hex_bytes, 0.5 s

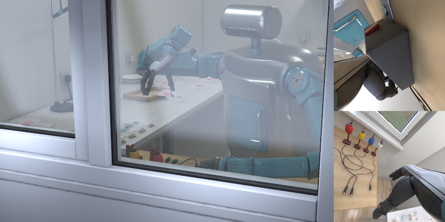R -33 445 2050, 0 100 0, -84 0 -54, 96, tips 15 -12 123, 21 106 124, 4 106 125. L 81 652 1729, -91 28 29, -30 3 -95, 10, tips 17 -29 107, 17 -65 108, 6 -43 70. Camera 703, 0 25 97, 100 1 0

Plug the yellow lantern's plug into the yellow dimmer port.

8008008008008008000008008008008008008008008008007DB80A8017F588E81BE428008008008008008008007FA813
